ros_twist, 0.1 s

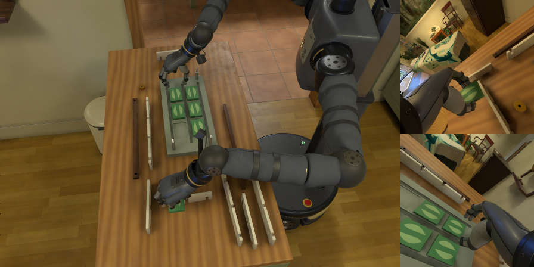R 581 127 80, -1 0 -100, 96 28 -1, 48, tips 15 15 124, 23 78 125, 6 78 126, -10 40 66, -21 39 60. L 494 603 96, 0 0 -100, -96 -27 0, 40, tips 15 -18 124, 24 -73 125, 6 -73 125, -10 -42 56, -22 -41 51. Base. Camera 365 1006 930, 9 -61 -79, -99 -14 0

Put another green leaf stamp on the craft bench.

right_twist: {linear: {x: -0.001, y: 0.025, z: -0.044}, angular: {x: 0.00, y: 0.00, z: 0.00}}
right_gripper: {position: 0.048}
right_thumb: {thumb_x: 0.000, thumb_y: 0.000, thumb_z: 0.000}
right_index: {index_x: 0.000, index_y: 0.000, index_z: 0.000}
right_middle: {middle_x: 0.000, middle_y: 0.000, middle_z: 0.000}
right_ring: {ring_x: 0.000, ring_y: 0.000, ring_z: 0.000}
right_little: {little_x: 0.000, little_y: 0.000, little_z: 0.000}
left_twist: {linear: {x: -0.018, y: 0.107, z: -0.138}, angular: {x: 0.00, y: 0.00, z: 0.00}}
left_gripper: {position: 0.025}
left_thumb: {thumb_x: 0.000, thumb_y: 0.000, thumb_z: 0.000}
left_index: {index_x: 0.000, index_y: 0.000, index_z: 0.000}
left_middle: {middle_x: 0.000, middle_y: 0.000, middle_z: 0.000}
left_ring: {ring_x: 0.000, ring_y: 0.000, ring_z: 0.000}
left_little: {little_x: 0.000, little_y: 0.000, little_z: 0.000}
cmd_vel: {linear: {x: 0.000, y: 0.000}, angular: {z: 0.00}}
